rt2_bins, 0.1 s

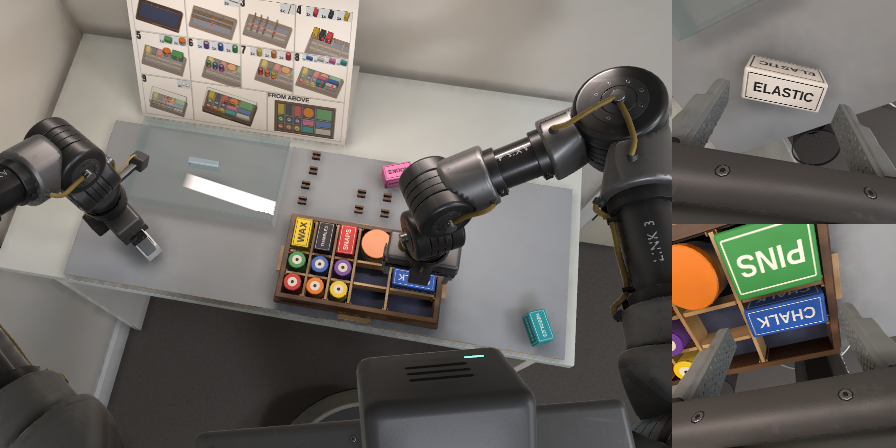R 392 -89 92, 0 0 -100, -27 -96 0, 88. L 513 402 81, 0 0 -100, -78 -63 0, 89. Base. Camera 103 57 1113, 35 -2 -93, -8 -100 -1

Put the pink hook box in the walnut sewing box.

0 135 129 130 128 127 119 61 128 128 128 128 128 128 50 128 128 128
